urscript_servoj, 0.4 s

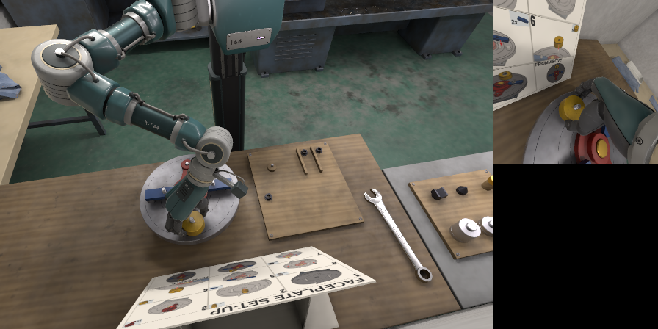R joints 94 51 -111 108 56 -93 128, 531 -259 85, 1 2 -100, 41 -91 -1, 47, tips 14 15 124, 24 77 125, 6 77 125, -10 43 56, -22 42 51. Torso joints 748. Base. Camera 840 -230 734, -55 19 -82, 30 95 2
servoj([1.6332, 0.8820, -1.9378, 1.8843, 0.9825, -1.6221, 2.2344])
rq_move(130)
set_thumb([0.014, 0.015, 0.124])
set_index([0.024, 0.077, 0.125])
set_middle([0.006, 0.077, 0.125])
set_ring([-0.010, 0.043, 0.056])
set_little([-0.022, 0.042, 0.051])
set_torso([0.748])
set_base([0.000, 0.000, 0.0000])

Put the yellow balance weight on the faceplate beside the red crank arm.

servoj([1.6307, 0.8819, -1.9373, 1.8827, 0.9822, -1.6202, 2.2337])
rq_move(108)
set_thumb([0.014, 0.011, 0.125])
set_index([0.024, 0.081, 0.126])
set_middle([0.006, 0.081, 0.125])
set_base([0.000, 0.000, 0.0001])
